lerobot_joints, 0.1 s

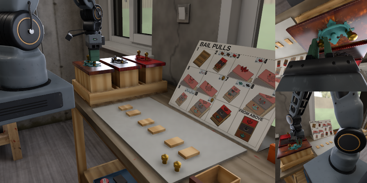R joints -24 15 128 0 38 40, 378 144 186, 0 0 -100, 27 96 0, 17. Torso joints 581. Base. Camera -81 -795 376, 56 76 -32, 80 -60 0
{"j1.pos": -24.4, "j2.pos": 14.7, "j3.pos": 127.6, "j4.pos": -0.2, "j5.pos": 37.6, "j6.pos": 40.0, "grip.pos": 19, "t1.pos": 581.0, "forward.pos": 0.0, "left.pos": 0.0, "turn_left.pos": 0.0}

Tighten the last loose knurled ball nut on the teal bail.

{"j1.pos": -24.4, "j2.pos": 14.7, "j3.pos": 127.8, "j4.pos": -0.2, "j5.pos": 37.5, "j6.pos": 68.4, "grip.pos": 0, "t1.pos": 580.9, "forward.pos": 0.0, "left.pos": 0.0, "turn_left.pos": 0.0}
